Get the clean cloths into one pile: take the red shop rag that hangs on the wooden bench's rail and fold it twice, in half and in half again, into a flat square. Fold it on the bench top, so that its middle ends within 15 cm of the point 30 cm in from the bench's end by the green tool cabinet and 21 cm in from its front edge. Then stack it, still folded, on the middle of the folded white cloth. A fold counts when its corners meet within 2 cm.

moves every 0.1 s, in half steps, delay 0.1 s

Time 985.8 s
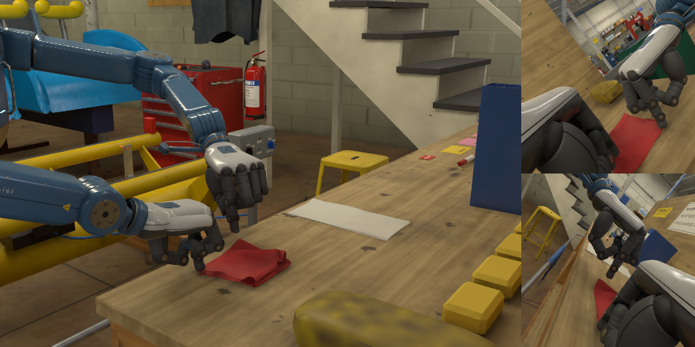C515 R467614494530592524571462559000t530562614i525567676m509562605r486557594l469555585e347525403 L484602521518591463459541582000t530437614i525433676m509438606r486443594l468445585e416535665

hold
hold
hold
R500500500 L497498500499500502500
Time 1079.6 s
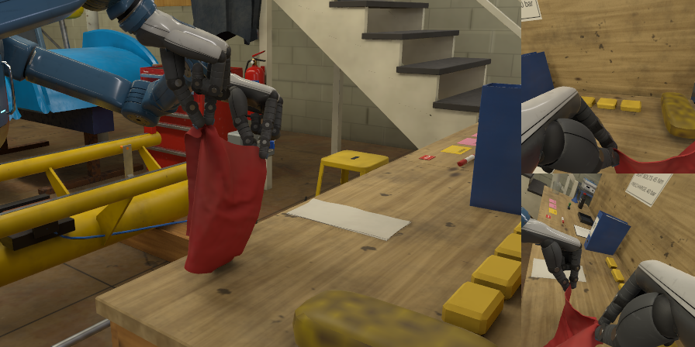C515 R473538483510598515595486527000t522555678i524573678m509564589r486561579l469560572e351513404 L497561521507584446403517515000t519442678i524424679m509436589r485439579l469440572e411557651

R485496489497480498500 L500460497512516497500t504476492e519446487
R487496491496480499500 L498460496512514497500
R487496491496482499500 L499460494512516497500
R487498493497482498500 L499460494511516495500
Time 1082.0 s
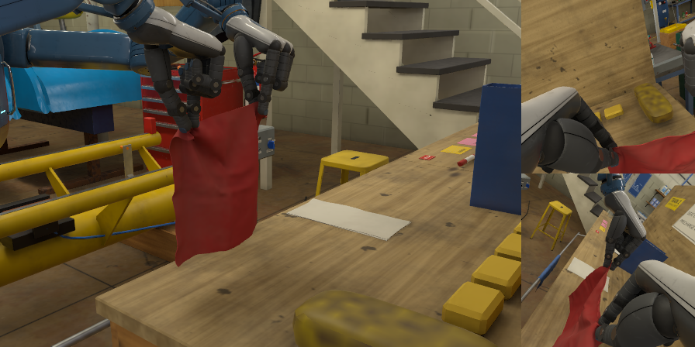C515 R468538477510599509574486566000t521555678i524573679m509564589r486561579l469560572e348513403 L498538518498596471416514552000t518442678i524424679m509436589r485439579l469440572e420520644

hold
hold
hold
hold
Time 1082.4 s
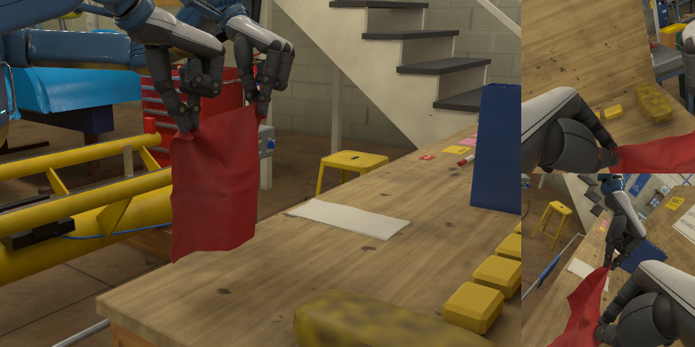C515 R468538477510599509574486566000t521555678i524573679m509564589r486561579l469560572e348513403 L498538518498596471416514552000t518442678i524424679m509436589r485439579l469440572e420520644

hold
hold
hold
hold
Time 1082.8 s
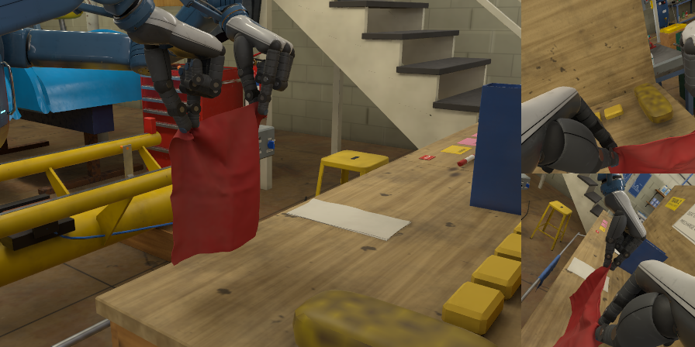C515 R468538477510599509574486566000t521555678i524573679m509564589r486561579l469560572e348513403 L498538518498596471416514552000t518442678i524424679m509436589r485439579l469440572e420520644

hold
R496498502500500497500
hold
R496496502500500500500
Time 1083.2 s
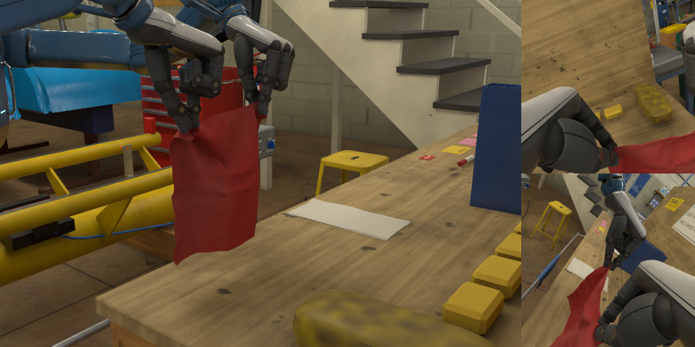C515 R468538477511599509574485566000t521555678i524573679m509564589r486561579l469560572e347513403 L498538518498596471416514552000t518442678i524424679m509436589r485439579l469440572e420520644

hold
hold
R499498502
hold
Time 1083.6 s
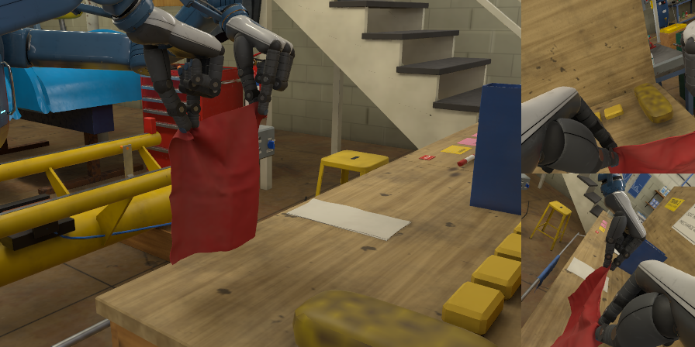C515 R468538477511599509574486566000t521555678i524573679m509564589r486561579l469560572e347513403 L498538518498596471416514552000t518442678i524424679m509436589r485439579l469440572e420520644

hold
hold
hold
hold
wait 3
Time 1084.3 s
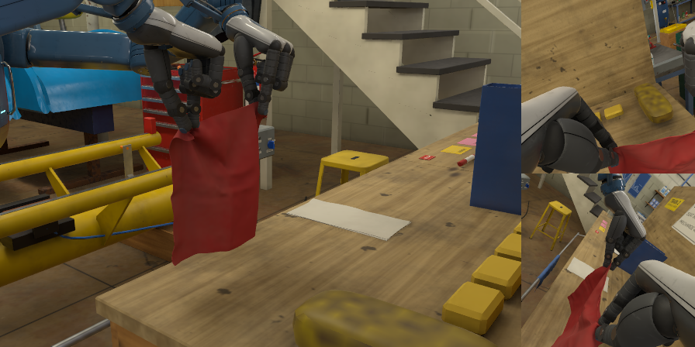C515 R468538477511599509574486566000t521555678i524573679m509564589r486561579l469560572e347513403 L498538518498596471416514552000t518442678i524424679m509436589r485439579l469440572e420520644

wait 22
R491498506 L494498505
R486498509498498499500 L487498511498500499500
R477500515498498496500 L480498518498502496500
R470500521496498495500 L472500525
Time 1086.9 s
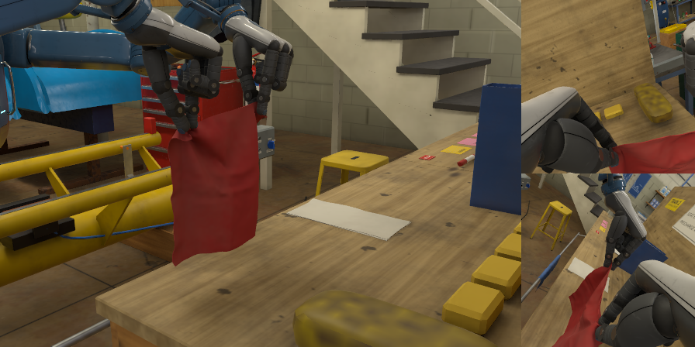C515 R467538478511599509574486566000t521555678i524573679m509564589r486561579l469560572e347513403 L497538518498595470416514552000t518442678i524424679m509436589r485439579l469440572e420521645

R462502525496496495500 L465500529497504498500
R456504527496494495500t502515495i502486495 L464500533497504498500
R455506529497494493500t501513496i501488496 L463502535497504498500
R456504527497496493500t502515495i502486495 L461502534497504498500
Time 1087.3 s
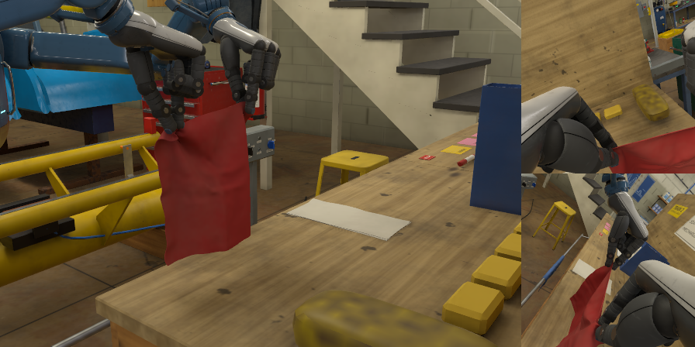C515 R460539482515599507571485569000t521555678i524573679m509564589r486561579l469560572e341512401 L490538524501595469417518553000t518442678i524424679m509436589r485439579l469440572e419525655

R456504527496496495500t502513496i502488496 L462502532497504498500
R459506527496494495500t502515495i503486495 L463504530497504498500
R466512520496494495500t502517494i503484494 L470508525497504498500
R476516512498496496500t502519494i503482494 L480512518498504499500
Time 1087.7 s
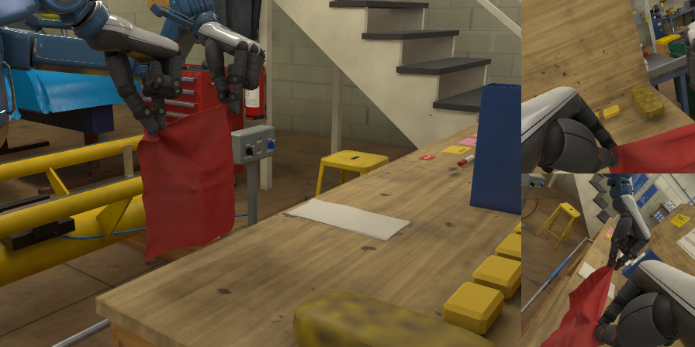C515 R451540488520598504568483571000t521555678i524574679m509564589r486561579l469560572e334511400 L482540530503594466419522554000t518442678i524424679m509436589r485439579l469440572e417530665

R489524505t502517494i502484494 L494522508
R502530497500498500500t502515495i502486495 L504530498500502500500
R513534489t502517495i502484494 L514534491
R519536484500500500500t502519494i503482493 L521536485e501512481
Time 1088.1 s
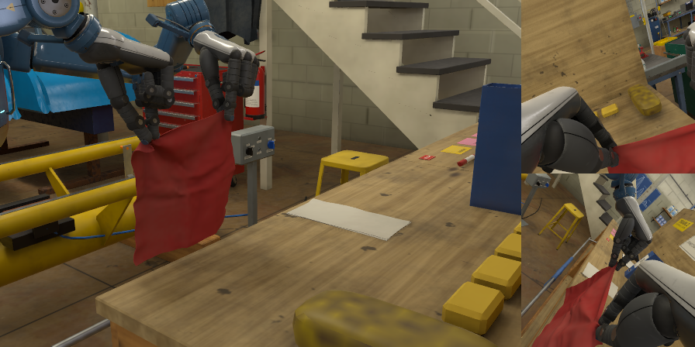C515 R449546489522597503566482573000t521555677i524574679m509564589r486561579l469560572e330511400 L481545532504594465420524556000t518442678i524424679m509436589r485439579l469440572e415534668

R522536479t502521493i503480492 L524536480
R526532477t503523492i504478491 L525534479
R529532477i504477491 L528532475
R531532473 L530532475
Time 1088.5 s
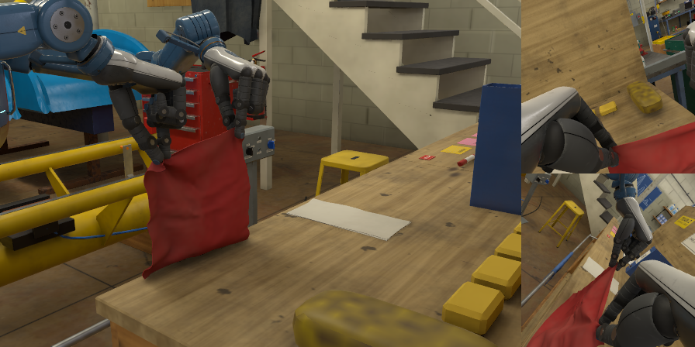C515 R454554484522598503566483573000t520556677i523574679m509564589r486561579l469560572e332511400 L486553527503594465421523556000t518442678i524424679m509436589r485439579l469440572e416537663

R533530475 L533530475
R533530475i504477491 L533530475
R531530473 L531530473
R531530473 L531532473
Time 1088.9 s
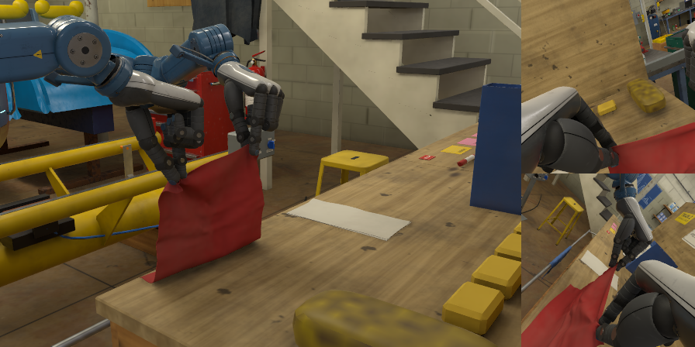C515 R462562478522598504566483573000t520556677i523574679m509564589r486561579l469560572e335513400 L494560521502594466421523556000t518442678i524424679m509436589r485439579l469440572e417539654

R530530475 L529530474
R530528475 L529528477
R529526477 L529526477e500500456
R528526478 L529524477e500490458
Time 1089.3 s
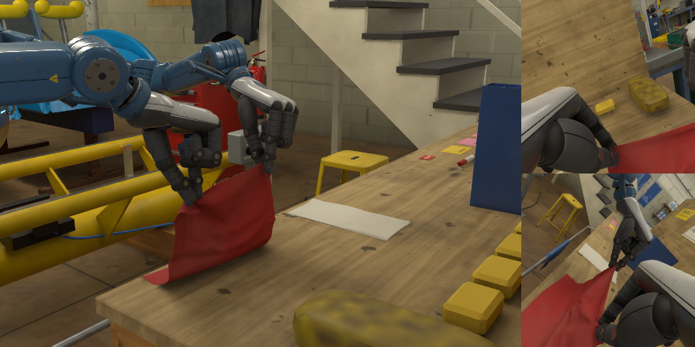C515 R470569472522598504566483573000t520555677i523574679m509564589r486561579l469560572e339515401 L501568515502594466421522557000t518442678i524424679m509436589r485439579l469440572e417541646

R528526478 L528524478e504476461
R526526477 L526524477e502474460
R526524477 L527524480e503474455
R527524480e527506507 L525522479e501478451
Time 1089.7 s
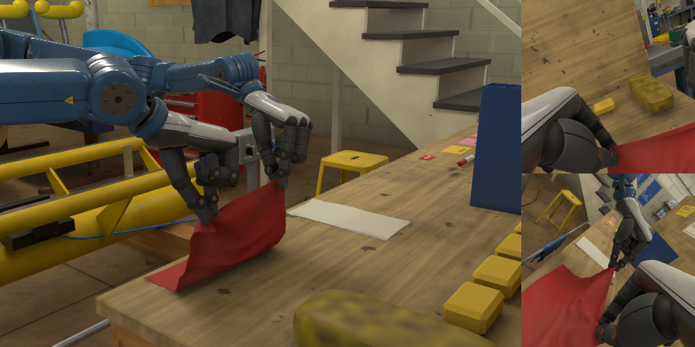C515 R476576467522598503566483573000t520555677i524574679m509564589r486561579l469560572e343517402 L508575510502594466421522557000t518442678i524425679m509436589r485439579l469440572e418536638

R524520480t502518494i503483494 L523518482e498478454
R522516484t502516495i502485495 L519514484e497484453
R513512489t502518494i503483494 L514510491e495486462
R506506495t502520493i503482493 L506504495e497490470
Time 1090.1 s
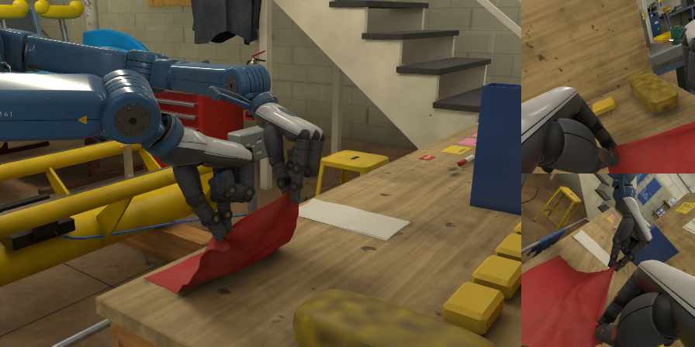C515 R482581462522598504566483573000t521555678i524573678m509564589r486561579l469560572e348518403 L514580505502594466421523557000t518442678i524424679m509436589r485439579l469440572e418531630

Rt502519494i503484494 L503498500
Rt502513496i502489496
Ri502488496 L496496502498498499500
hold
